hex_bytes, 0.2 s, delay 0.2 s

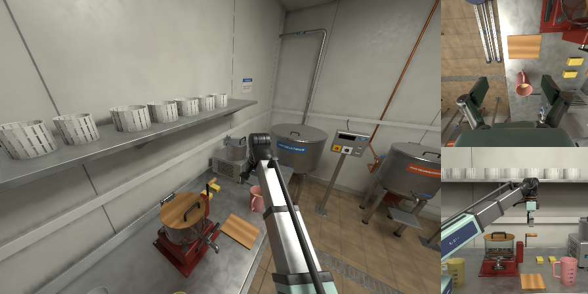R 149 456 524, 0 100 1, -82 0 58, 96. Base. Camera 832, 0 43 90, 100 0 0

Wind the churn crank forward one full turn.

8008008008008008000009C5800804
